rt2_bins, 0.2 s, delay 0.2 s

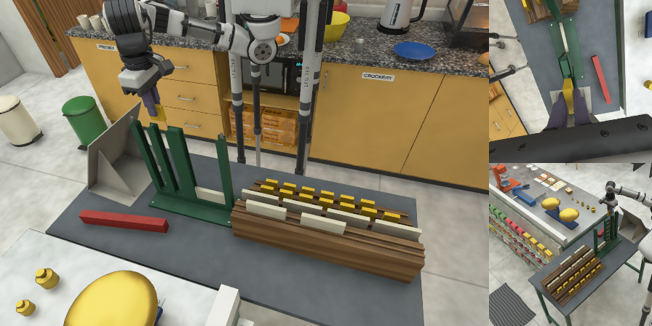R 710 -138 375, 0 0 -100, 100 0 0, 11. Base. Camera 1222 302 803, -65 -27 -71, -32 95 -6

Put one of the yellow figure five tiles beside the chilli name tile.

0 128 128 124 128 128 128 255 128 128 128
